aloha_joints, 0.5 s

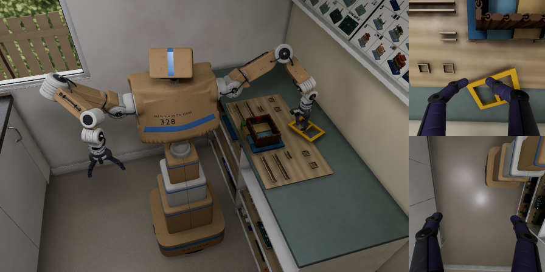R joints -8 133 18 136 -60 32 65, 255 -380 269, 0 0 -100, 0 100 0, 126, tips 0 -74 146, 0 74 147. L joints 12 122 -67 95 -34 27 89, 120 684 138, 2 1 -100, -100 -3 -2, 32, tips 0 25 146, 0 -24 146. Torso joints 583. Base. Camera 1193 -177 1390, -66 18 -72, 27 96 -1
[0.210, 2.131, -1.162, 1.661, -0.594, 0.464, 1.549, 0.25, 0.000, 0.025, 0.146, 0.000, -0.024, 0.146, -0.140, 2.317, 0.306, 2.372, -1.045, 0.553, 1.129, 1.00, 0.000, -0.074, 0.146, 0.000, 0.074, 0.147, 0.583, 0.000, 0.000, 0.000]

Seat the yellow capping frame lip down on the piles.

[0.181, 2.006, -1.234, 1.377, -0.627, 0.491, 1.633, 0.27, 0.000, 0.025, 0.146, 0.000, -0.025, 0.146, -0.140, 2.317, 0.306, 2.371, -1.045, 0.553, 1.129, 1.00, 0.000, -0.074, 0.146, 0.000, 0.074, 0.147, 0.583, 0.000, 0.000, 0.000]
